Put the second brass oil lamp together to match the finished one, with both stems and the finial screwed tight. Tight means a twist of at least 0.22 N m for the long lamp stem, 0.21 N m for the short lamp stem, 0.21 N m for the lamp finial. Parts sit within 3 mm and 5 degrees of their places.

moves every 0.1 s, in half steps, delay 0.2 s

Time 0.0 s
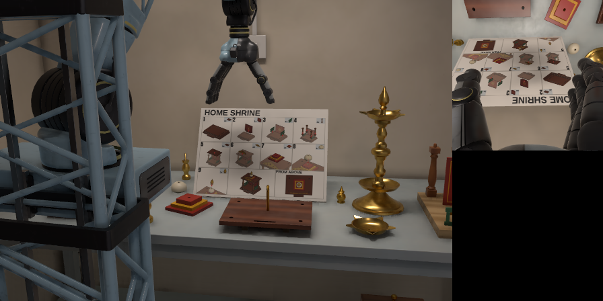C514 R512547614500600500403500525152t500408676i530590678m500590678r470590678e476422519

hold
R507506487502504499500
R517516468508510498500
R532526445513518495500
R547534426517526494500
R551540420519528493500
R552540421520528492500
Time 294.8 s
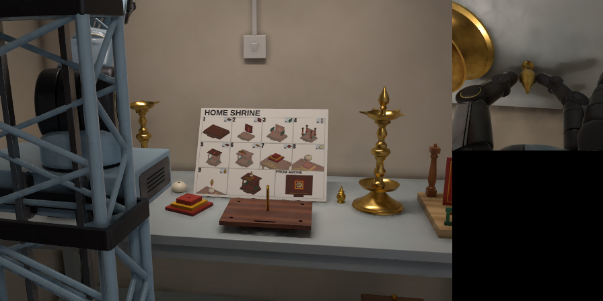C514 R395612667500600500401500515028t500472676i530622659m500524678r470622660e426476579

Rt500507497i500499500m500486495r500499500
Rt500512495i500496504m500477491r500496503
Rt500514495i500493505m500476491r500493505
Rt500514495i500493505r500494504
Ri500492506r500497502
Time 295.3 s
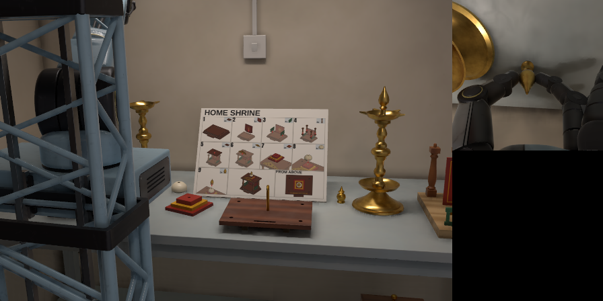C514 R395612667500600500401500515024t500474675i530618663m500522678r470615665e426476579

Ri500492505r500499500
Ri500493505
hold
Ri500496502r500504497
Ri500501499
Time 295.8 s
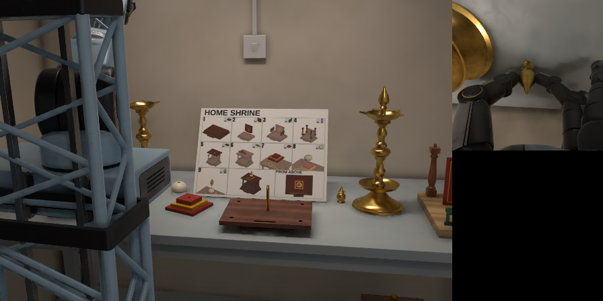C514 R395612667500600500401500515024t500474675i530607671m500521678r470603673e426476579

R500496500
R500492500i500498501
R500486500
R500484500
R500484500i500497501
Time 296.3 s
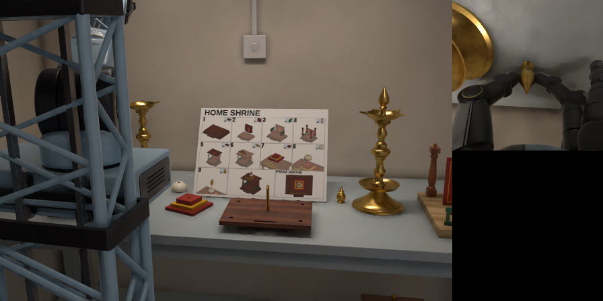C514 R395611667500600500401500516024t500474675i530605672m500521678r470602674e426475578

R500484500
R500486500i500497501
Ri500496502
R502498499i500495502
hold
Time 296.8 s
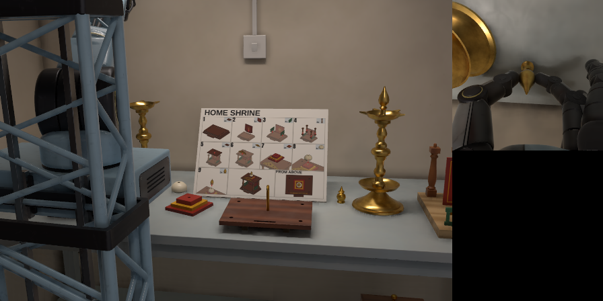C514 R395608667500600500401500516024t500474675i530599674m500521678r470602674e426473578

hold
hold
R489478501
R477454503
R466426508
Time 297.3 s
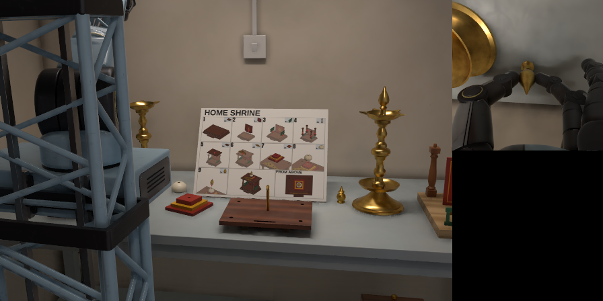C514 R395607667500600500401500516024t500474675i530595676m500521678r470602674e426473577

R465414511500498500500
R468406512500488500500
R471408504500478500500
R477416503500470500500
R481426503498464501500
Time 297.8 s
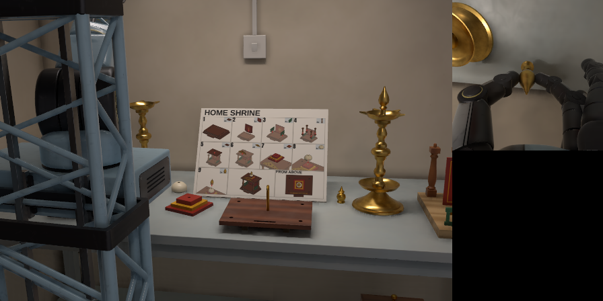C514 R386586669500600501400500508024t500474675i530595676m500521678r470602674e423465573

R487430500498464501500
R493428499500464500500
R500424496500464500500
R507422496500464500500
R512420496500464500500
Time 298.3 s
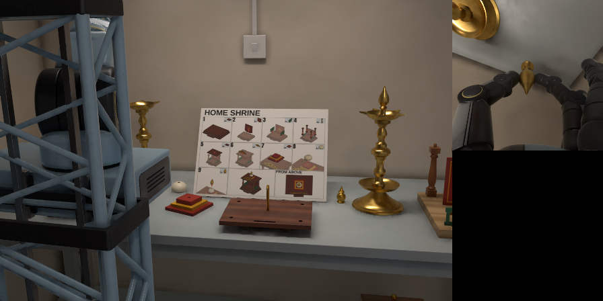C514 R383567669500600500403500475024t500474675i530595676m500521678r470602674e426459569

R512418494500464500500
R514418493499464498500
R517424494497464499500
R518432495498464501500
R520442494500464500500
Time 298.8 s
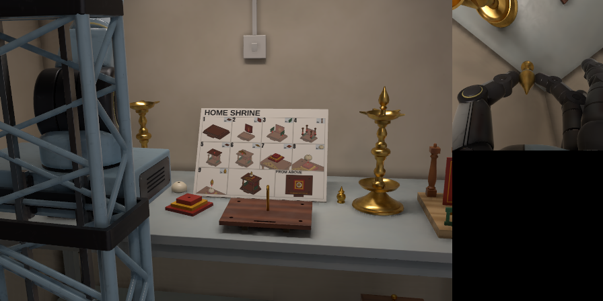C514 R387546668500600500417500445024t500474675i530595676m500521678r470602674e431452564

R520454492500464500500
R518464491500464500500
R526474489500464500500
R534480487500464500500
R548482484500464500500
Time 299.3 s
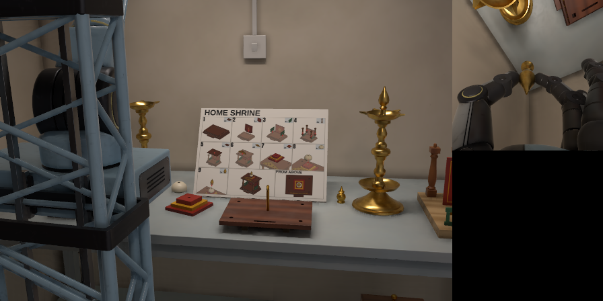C514 R392535666500600501439500421024t500474675i530595676m500521678r470602674e436447561

R556484482497464499500
R562486481497464499500
R562490481500464500500
R565490478500464500500
R563492474500464500500
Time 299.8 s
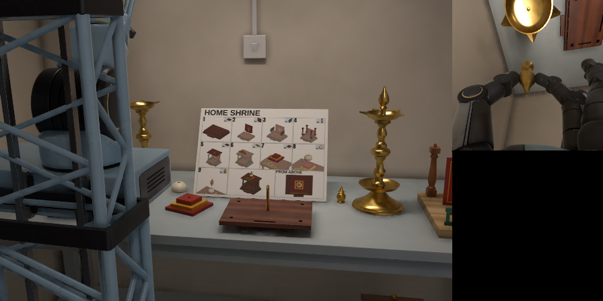C514 R406532662500600500468500405024t500474675i530595676m500521678r470602674e447442556

R561494475498464501500
R558494477498464501500
R557502480500464500500
R553514481500464500500
R544528482500468500500
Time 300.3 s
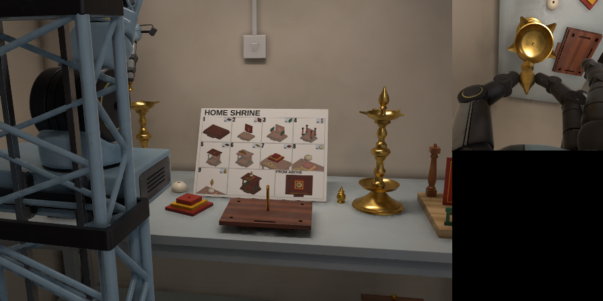C514 R422531657500600500501500400024t500474675i530595676m500521678r470602674e458438549

R533538485500474500500
R518542491499484498500
R504536495498492501500
R500522500500496500500
hold
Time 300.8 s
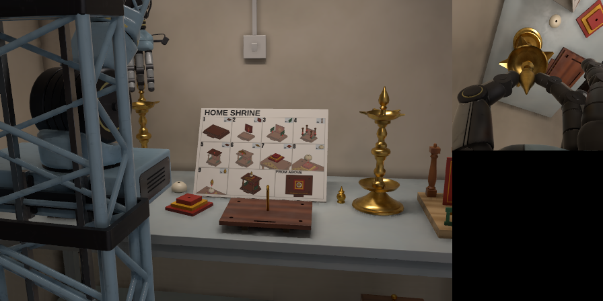C514 R429541654500600500521500402024t500474675i530595676m500521678r470602674e464439548

R499498498500500500500
hold
hold
R500500500
R497502499
R497502499
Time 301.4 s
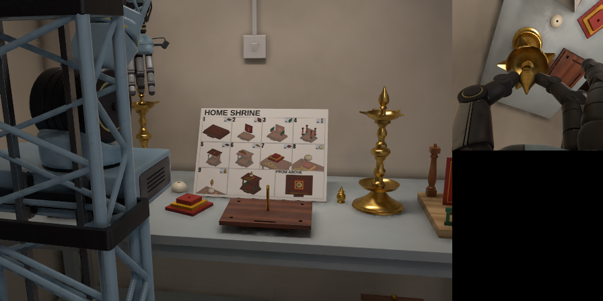C514 R429542654500600500522500402024t500474675i530595676m500521678r470602674e465439549

R499502498
R499500498
hold
hold
R500500500
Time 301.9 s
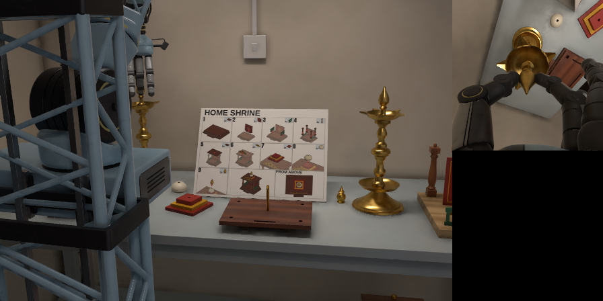C514 R428543653500600500522500402024t500474675i530595676m500521678r470602674e465439549

R503502501
hold
R502502499
R499502498
R499504498
hold
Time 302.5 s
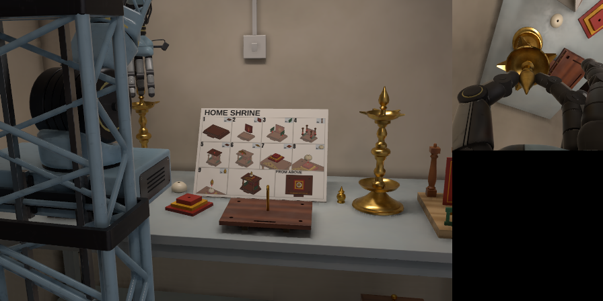C514 R428544653500600500522500402024t500474675i530595676m500521678r470602674e465440549

hold
R500502500
R500502500500504500500
R500502500500522500500
R500504500500546500500
R500504500500570500500
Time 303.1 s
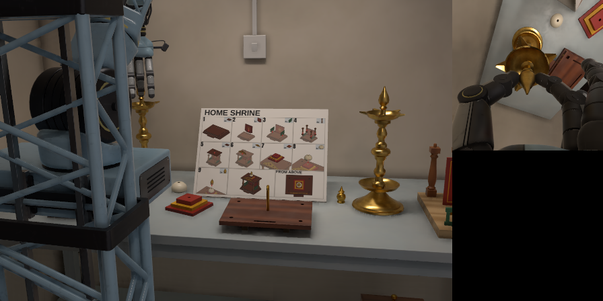C514 R428544653500600500520500402024t500475675i530595676m500522678r470602674e464439549

R498504501500586500500
R498504501500594500500
R498504501500596500500
R498504501500596500500
R498504501500596500500
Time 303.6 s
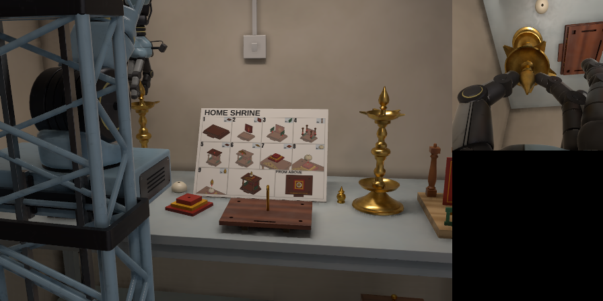C514 R429544653500600500452500412023t500475675i530595676m500522678r470602674e457436548

R499502503499596498500
R499502503500596500500
R501502502500596500500
R501502502500596500500
R501502502500594500500
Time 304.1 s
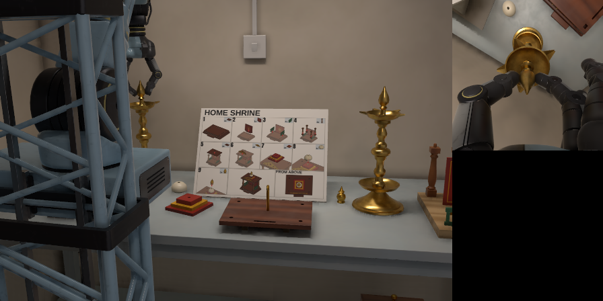C514 R429544653500600501402500479023t500475675i530595676m500522678r470602674e448434547

R501502502500594500500
R502502504500594500500
R502502504500594500500
R503502501500594500500e463496499
R503502501500594500500
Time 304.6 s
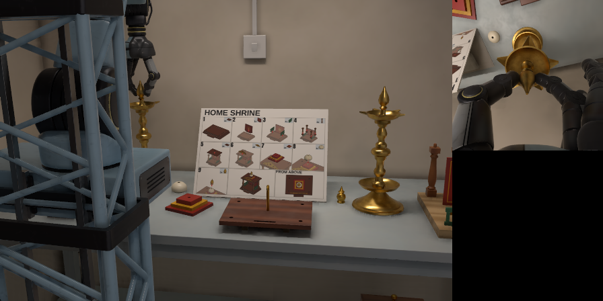C514 R428544653500600500420500560023t500475675i530595676m500521678r470602674e440433546

R503502501500594500500
R504502498500594500500
R504504498500596500500
R502504499500596500500
R502504499499594498500
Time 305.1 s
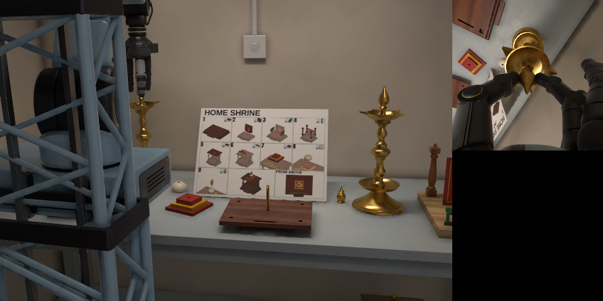C514 R428544653500600500493500600023t500475675i530595676m500521678r470602674e432432546

R504504498499594498500
R504504498500594500500
R502504499500594500500
R502504499500594500500
R502504499500594500500
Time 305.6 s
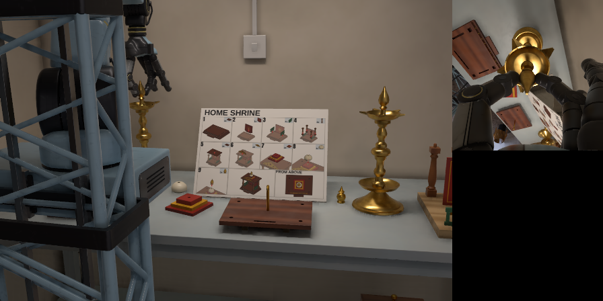C514 R428544653500600500571500570023t500475675i530595676m500521678r470602674e424433546

R504504498500594500500
R502504499499594498500
R502504499499594498500
R502504499500594500500
R500504500500596500500
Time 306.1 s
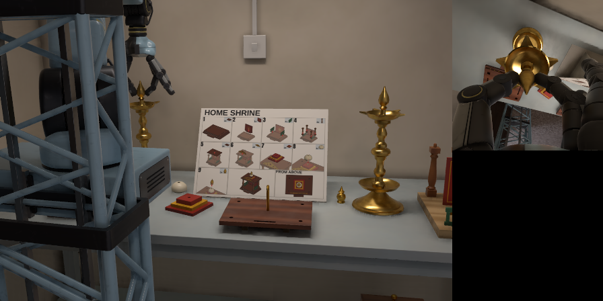C514 R428544653500600500600500492023t500474675i530595676m500521678r470602674e416434546

R500504500499596498500
R500504500499594498500
R500504500500594500500e459516503
R500504500500594500500
R501504502500582500500
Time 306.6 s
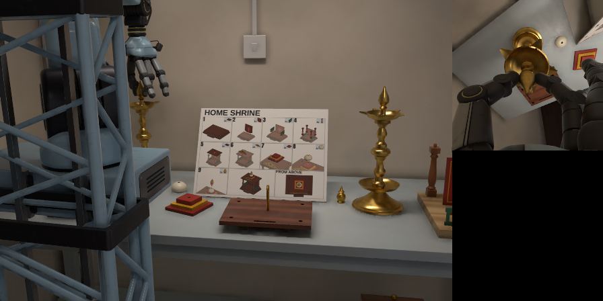C514 R428544653500600500559500419023t500474675i530595676m500521678r470602674e406437546

R501502502500566500500
R503502501500540500500
hold
hold
R503504501t500513496m500482493r500506497
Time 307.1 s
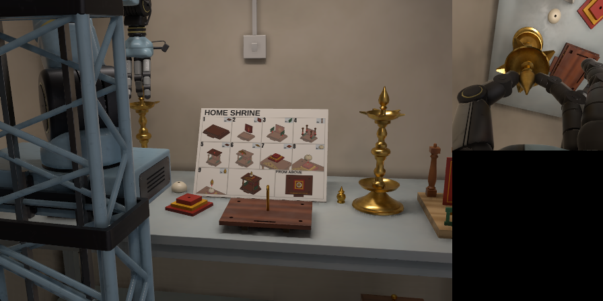C514 R429544653500600501505501400023t500474675i530595676m500521678r470602674e401439546

Rt500505499m500492498r500502499
Rt500499500m500499500r500499500
Rm500501500
Rt500499500r500498501
Rt500499500r500497502
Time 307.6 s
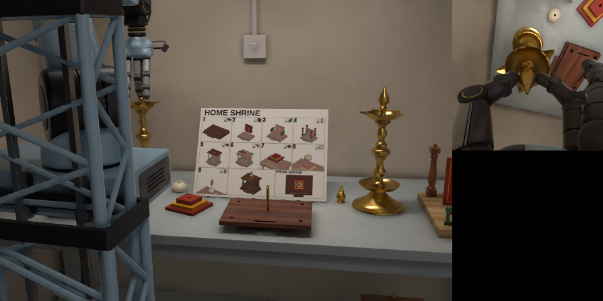C514 R429544653500600501505501400026t500474675i530595676m500523678r470603674e401439546

Rt500497500i500505497m500502500r500501500
Rt500493500i500511494m500508500r500508495
Rt500492500i500516491m500509500r500516489
Rt500495500i500515491r500511492
Ri500513491m500503500r500515488
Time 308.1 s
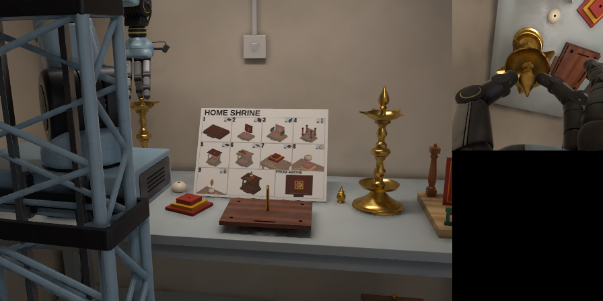C514 R429545653500600501506501400036t500469675i530602672m500528678r470606672e401439546

Ri500511492r500511491
Ri500508494r500510492
Ri500506496r500508493
R500500500i500505496r500505496
R500500500500482500500r500504496
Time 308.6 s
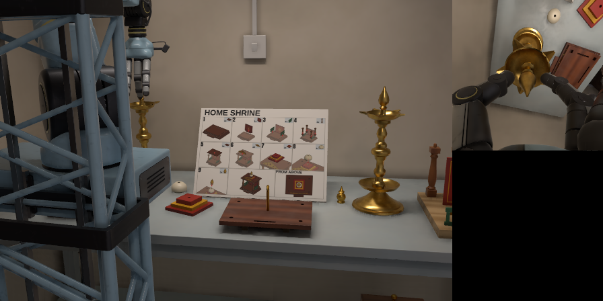C514 R429545653500600501506501400044t500466675i530621660m500532678r470620662e401439546

R498500501500458500500
R500500500500434500500
R499500498500418500500
R499498498500408500500
R500498500500406500500
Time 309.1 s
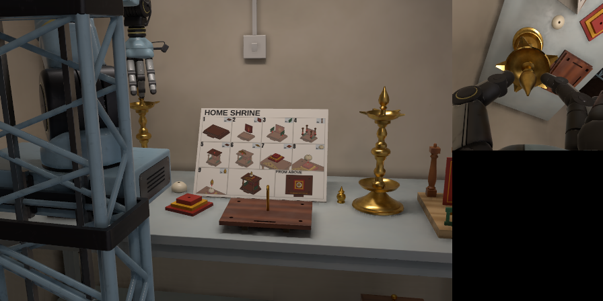C514 R429545654500600500540500408044t500465675i530625657m500532678r470624657e406438546

R503498501500406500500
R500500500500406500500
R500498500500406500500
R499498498500406500500
R500500500500406500500
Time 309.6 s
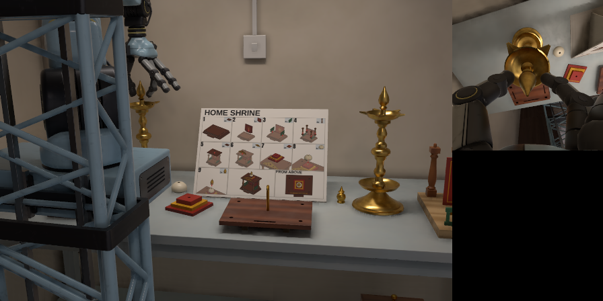C514 R428545654500600500595500470044t500465675i530625657m500532678r470624657e414435546

R501500497500406500500
R501500497500406500500
R502498499498406501500
R500500500498406501500
R500500500501406502500
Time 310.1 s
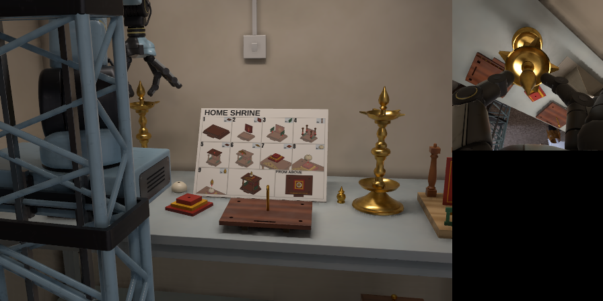C514 R428545653501600500585499553044t500465675i530625657m500532678r470624657e423433545

R500500500501406502500
R502498499500408500500
R503500501500408500500
R500500500500406500500
R500500500500406500500
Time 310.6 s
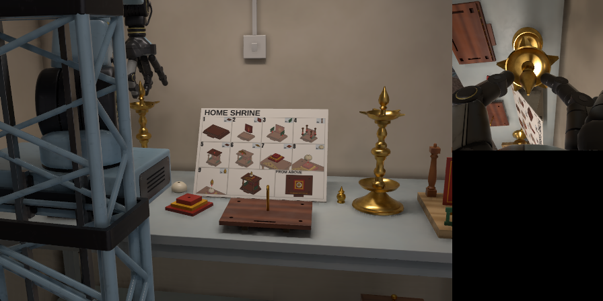C514 R428545653500600500516500599044t500465675i530625657m500532678r470624657e431432546

R500500500500406500500e522502504
R500500500498406501500
R500498500500406500500
R501500502500406500500
R502500499500406500500
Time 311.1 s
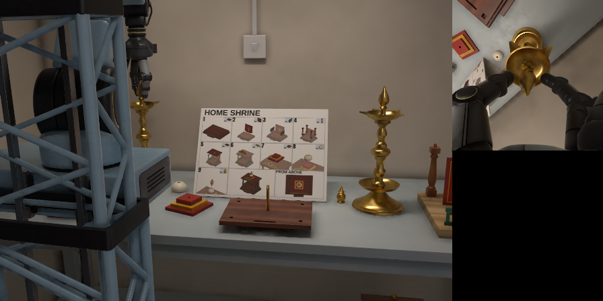C514 R428545653500600500436500577044t500465675i530625657m500532678r470624657e439433546

R502500499500406500500
R502498499500408500500
R502500499500408500500
R500500500500406500500
R500500500500406500500
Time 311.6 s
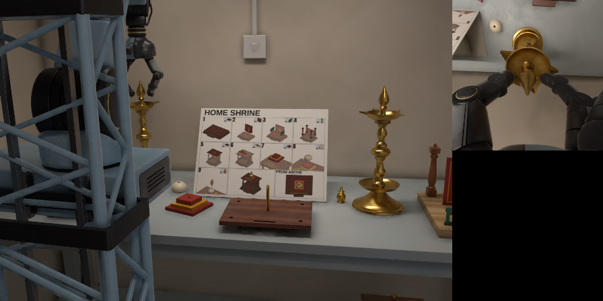C514 R429545653500600500400500502044t500465675i530625657m500532678r470624657e447434547

R501498502500406500500
R501500502500406500500
R501500502500406500500
R502500499500406500500
R500500500500406500500
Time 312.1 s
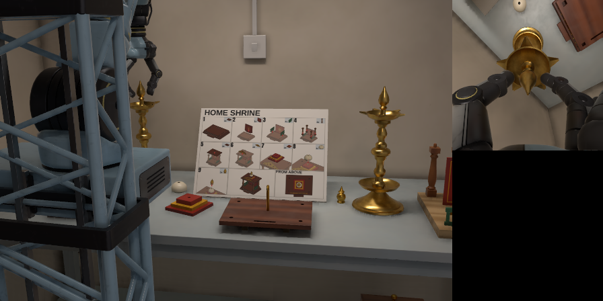C514 R429545653500600500433500426044t500465675i530625657m500532678r470624657e455436548

R500500500498408501500
R498500501498416501500
R500498500500430500500
R502500499500454500500
hold
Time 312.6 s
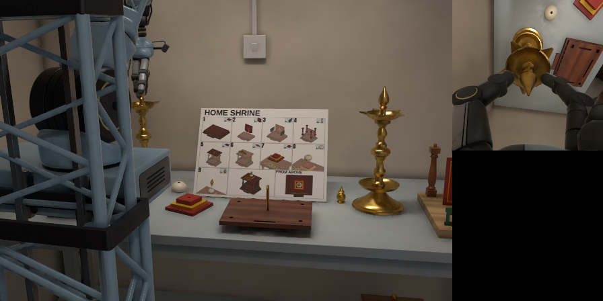C514 R429544654500600500508500400044t500465675i530625657m500532678r470624657e463439549

R500500500
hold
hold
Rt500503501m500496500
Rt500504501m500495500
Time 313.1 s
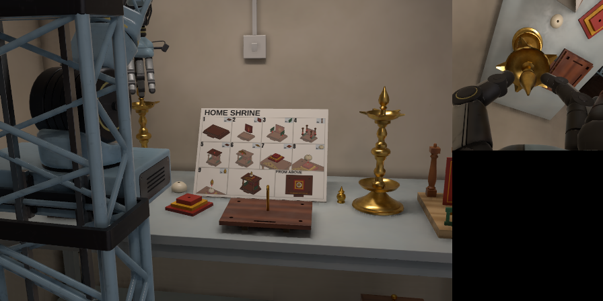C514 R429544654500600500522500402044t500465675i530625657m500532678r470624657e464440549

Rt500504500m500495500
Rt500505500m500495500
Rt500505500m500495500
Rt500505500m500495500
Rt500505500m500495500
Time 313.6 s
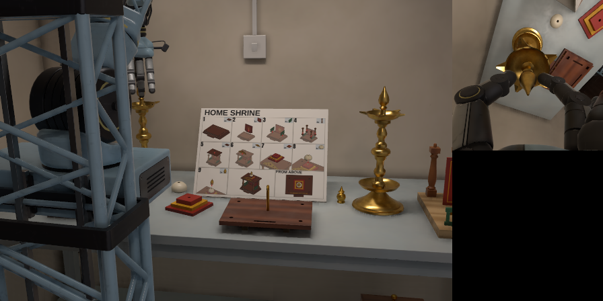C514 R429544654500600500522500402033t500470676i530625657m500526678r470624657e464440549

Rt500505500m500500499
Rt500501499m500498499
Rt500504498i500497503m500492497r500498502
Rt500507497i500493506m500486496r500493506
Rt500509497i500493506m500484495r500493506
Ri500492506r500492506
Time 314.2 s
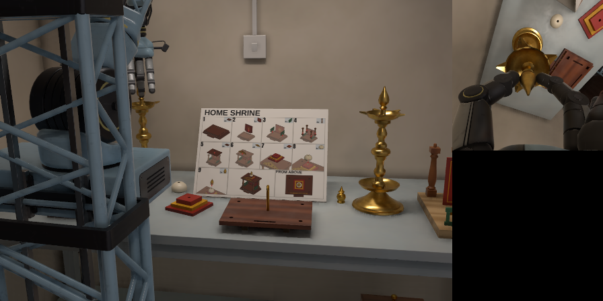C514 R429544654500600500522500402025t500475675i530623658m500523678r470624658e464440549

Ri500492506r500492506
Ri500492506r500492506
Ri500492505r500492505
Ri500492505r500492505
Ri500492505r500492505
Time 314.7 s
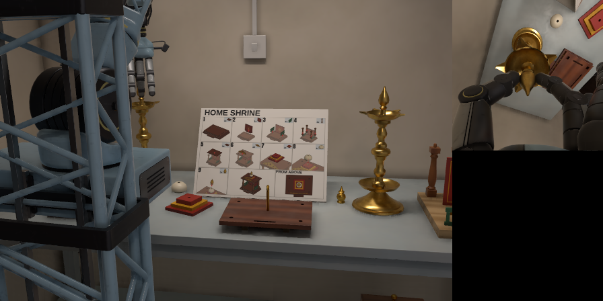C514 R429545654500600500522500402024t500475675i530611668m500522678r470611668e464440549

Ri500492505r500492505
Ri500493504r500492504
R500498500500514500500
R500500500500536500500
R500500500502560499500i500498500r500497501
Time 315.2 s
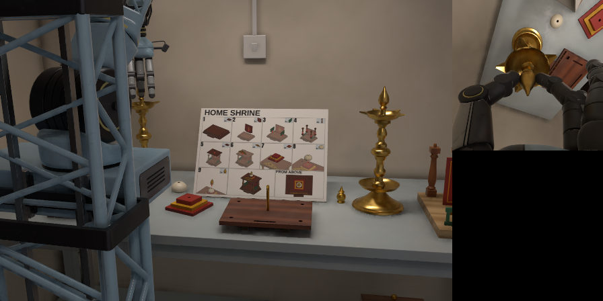C514 R429545654500600500521500402024t500475675i530599675m500522678r470599675e464440549

R500500500502580499500
R500500500500592500500i500498501
R500500500500594500500
R500500500500594500500
R500500500500594500500
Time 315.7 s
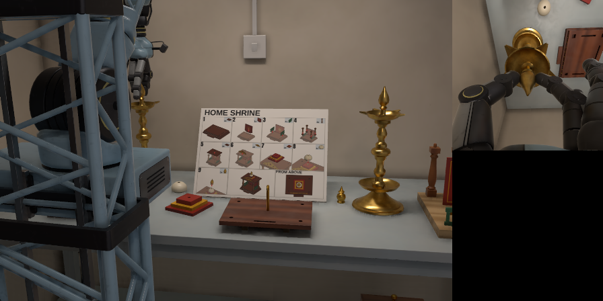C514 R429545653500600500458500409024t500475675i530597676m500522678r470595676e457437548

R500500500500596500500
R500500500500594500500
R500500500500594500500
R500500500500594500500
R498498501501594497500
